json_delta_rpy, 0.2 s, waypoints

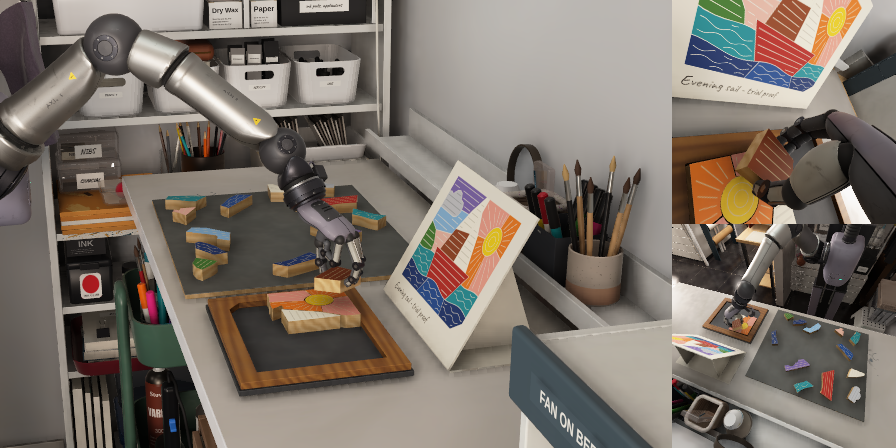R 557 -423 76, -1 0 -100, 58 -82 -1, 38, tips 13 14 104, 20 65 105, 6 64 105, -9 36 46. Base. Camera 120 -1895 675, 27 91 -32, 96 -28 0

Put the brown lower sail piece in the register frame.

{"arm": {"position": {"x": -29.3, "y": -40.8, "z": -4.4}, "rotation": {"roll": 0.4, "pitch": -0.5, "yaw": 25.8}, "grip": 0.29, "thumb": {"thumb_x": 0.7, "thumb_y": 11.4, "thumb_z": -1.7}, "index": {"index_x": -0.5, "index_y": -7.4, "index_z": -0.9}, "middle": {"middle_x": -0.2, "middle_y": -5.4, "middle_z": -1.1}, "ring": {"ring_x": 0.5, "ring_y": -0.4, "ring_z": 0.3}}, "base": {"forward": -0.1, "left": 0.1, "turn_left": 0.0}}
